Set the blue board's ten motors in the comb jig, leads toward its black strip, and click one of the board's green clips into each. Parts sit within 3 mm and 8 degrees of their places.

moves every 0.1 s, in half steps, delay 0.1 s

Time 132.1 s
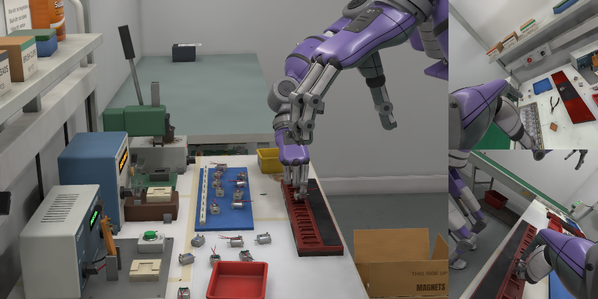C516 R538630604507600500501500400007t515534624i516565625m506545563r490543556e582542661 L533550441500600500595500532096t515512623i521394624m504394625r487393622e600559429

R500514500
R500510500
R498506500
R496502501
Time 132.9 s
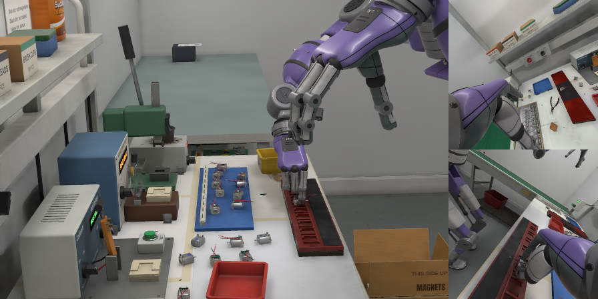C516 R538633604507600500501500400007t516533624i516564625m506545563r490543555e581543660 L534550441500600500595500532096t515512623i521394624m504394625r487393622e600559429

R500502498t500505499i500494499
R499502496t500501500i500500501
Rt500499500i500501500
R500500498t500499500i500502500
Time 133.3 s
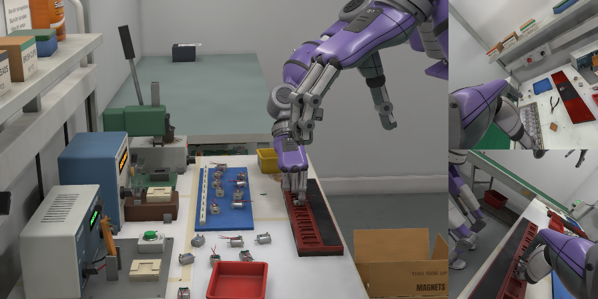C516 R538633603507600500501500400009t516532625i516565626m506545562r490543555e581543660 L534550441500600500595500532096t515512623i521394624m504394625r487393622e600559429

R500494500
R500488500i500501500
R500480500i500499500
R498474500t500497500m500499504r500498503
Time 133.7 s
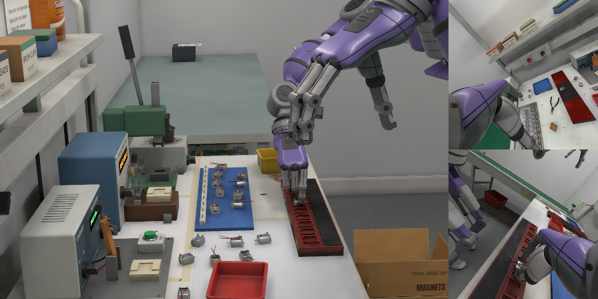C516 R538631603507600500501500400010t516531625i516566626m506545562r490543555e582542661 L533550441500600500595500532096t515512623i521394624m504394625r487393622e600559429

R482466503m500498507r500499505
R460460505500504502500m500499508r500499505
R427466511501508504500m500500506r500499506
R395478516499512506500m500501505r500499505
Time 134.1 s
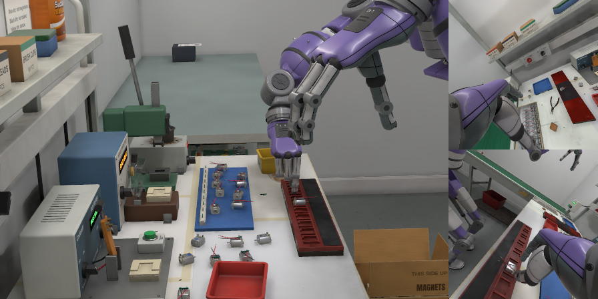C516 R530623605505600500498500400012t515528625i516566626m507543571r490541562e581542660 L534550441500600500595500532096t515512623i521394624m504394625r487393622e600559429

R379496519499514506500i499500500m500500502r500499504
R385510518501514508500m500500502
R409520514503510508500
R443526508501506504500
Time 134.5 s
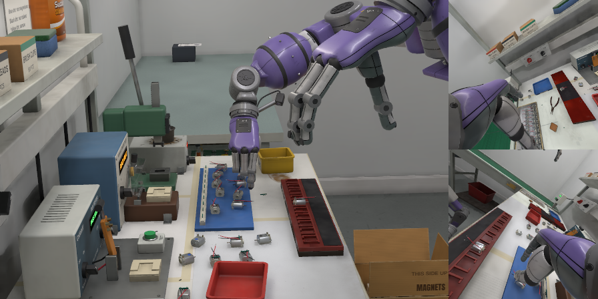C516 R507624608501600500489500401012t515528625i515566626m507543574r490540566e569546655 L533550441500600500595500532096t515512623i521394624m504394625r487393622e600559429

R472528505500504502500
R490526504
R500518502
R502510500
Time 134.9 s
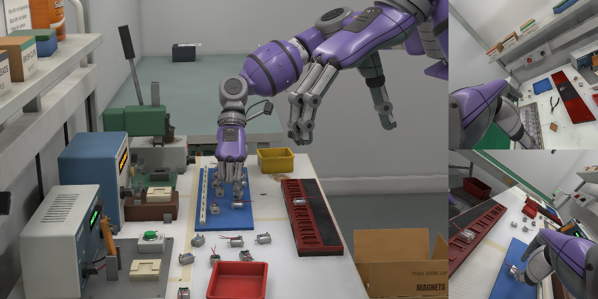C516 R503629608501600500488500401012t515528625i515566626m507543574r490540566e565549653 L533550441500600500595500532096t515512623i521394624m504394625r487393622e600559429

hold
R500502500
hold
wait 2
R498508500500512500500
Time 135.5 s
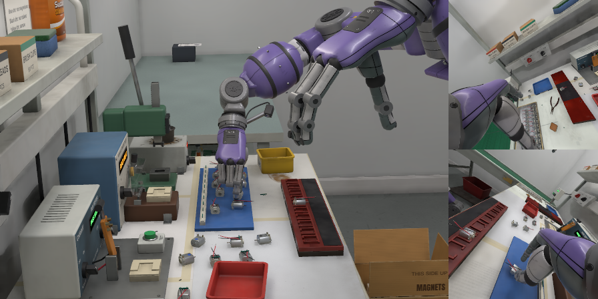C516 R503630608500600500488500401012t515528625i515566626m507543574r490540566e565549653 L533550441500600500595500532096t515512623i521394624m504394625r487393622e600559429

R498512500500520502500
R498510502500516502500
hold
R500500502500502500500
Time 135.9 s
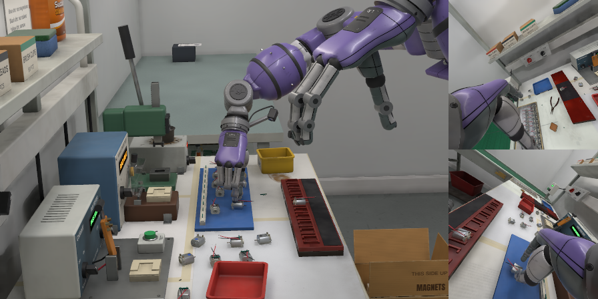C516 R503631609499600500478500402012t515528625i515566626m507543574r490540566e566549653 L534550441500600500595500532096t515512623i521394624m504394625r487393622e600559429

R500500500
hold
R500502500
R500514500
R500524500
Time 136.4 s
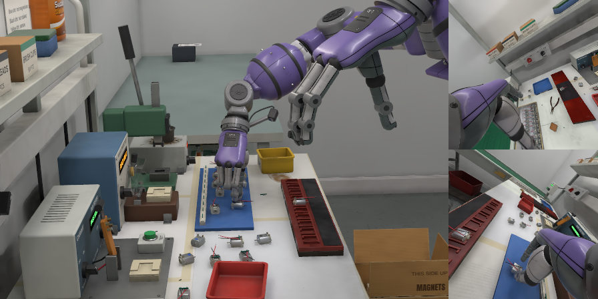C516 R503632609500600500478500403012t515528625i515566626m507543574r490540566e566549653 L534550441500600500595500532096t515512623i521394624m504394625r487393622e600559429

R500524500
R500518500
hold
hold
